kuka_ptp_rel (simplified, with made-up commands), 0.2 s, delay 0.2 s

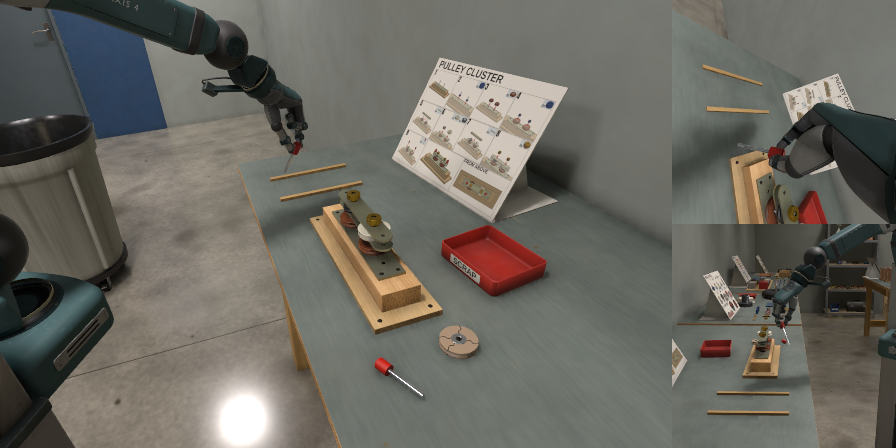R joints 38 9 108 24 -19, 488 -328 195, -8 -19 -98, 92 -38 0, 4, tips 15 33 124, 16 60 125, 7 45 63. Torso joints 580. Base. Camera -323 -593 505, 84 20 -51, 19 -98 -7

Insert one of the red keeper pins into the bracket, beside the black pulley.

PTP_REL {A1 0.55, A2 -0.24, A3 0.27, A4 -1.15, A5 -4.75}
GRIP(0.0)
